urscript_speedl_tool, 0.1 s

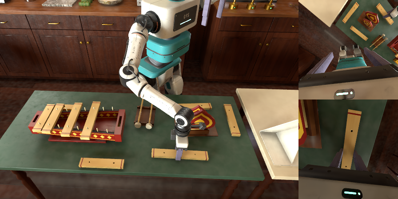R 141 856 549, 0 100 0, -6 0 -100, 41. L 312 391 1017, 0 100 0, -70 0 -72, 128. Base. Camera 871, 0 68 74, 100 0 0

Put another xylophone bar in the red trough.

speedl(in_tool([-0.003, 0.006, -0.035, 0.00, 0.00, 0.00]), a=5) # right
rq_move(252) # right
speedl(in_tool([0.000, 0.000, 0.000, 0.00, 0.00, 0.00]), a=5) # left
rq_move(0) # left
set_base([0.000, 0.000, 0.00])
